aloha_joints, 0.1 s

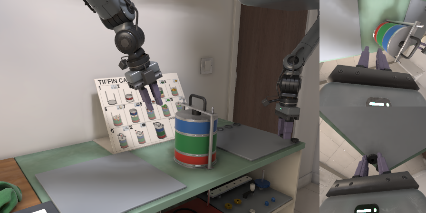R joints 53 70 -121 111 -27 -31 -124, 194 -369 48, 0 0 -100, 87 -50 0, 29. L joints 85 60 -120 124 -45 -6 -42, 322 190 223, -5 -37 -93, -13 -92 38, 24. Torso joints 672. Base. Camera -370 693 414, 78 -59 -23, -60 -80 1
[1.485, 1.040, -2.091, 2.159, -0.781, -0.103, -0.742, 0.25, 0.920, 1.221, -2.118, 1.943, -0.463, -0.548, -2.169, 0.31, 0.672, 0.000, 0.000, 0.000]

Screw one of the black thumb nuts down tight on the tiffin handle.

[1.485, 1.039, -2.091, 2.159, -0.782, -0.103, -0.741, 0.25, 0.969, 1.260, -2.089, 2.026, -0.563, -0.571, -2.129, 0.00, 0.672, 0.000, 0.000, 0.000]
